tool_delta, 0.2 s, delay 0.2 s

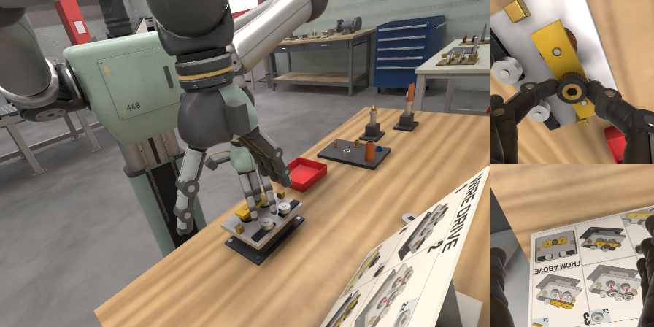R -50 200 298, 0 100 0, 81 0 59, 126, tips 0 -75 145, 23 74 147, 0 74 147, -23 74 147. L -45 381 555, 0 100 0, -29 0 96, 23, tips 0 21 144, 23 -78 146, 0 -20 146, -23 -78 145. Base. Camera 497, -8 46 88, 99 17 0

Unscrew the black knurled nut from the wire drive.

R500500500 L499499498500500501503t500502500i500500499m500499500r500500500 B500500500
